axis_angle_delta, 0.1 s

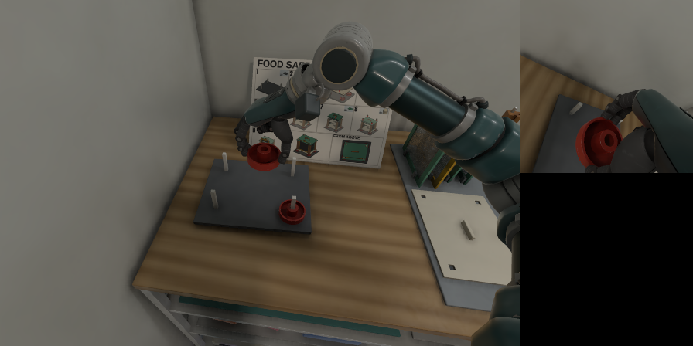R 497 -73 229, 0 1 -100, 50 87 0, 60, tips 15 10 124, 24 84 125, 7 85 125, -10 43 56, -22 42 51. Base. Head -8 46. Camera 133 -15 554, 69 -9 -72, -13 -99 0

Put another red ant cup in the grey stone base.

position: 0.1 0.3 -0.2; rotation: 0.06 0.05 1.00 0.5; gripper: 4.5; thumb: 0.1 2.7 -0.4; index: -0.1 -1.4 -0.1; middle: 0.0 -1.4 -0.2; ring: 0.0 0.0 0.0; little: 0.0 0.0 0.0
base: 0.0 0.0 0.0
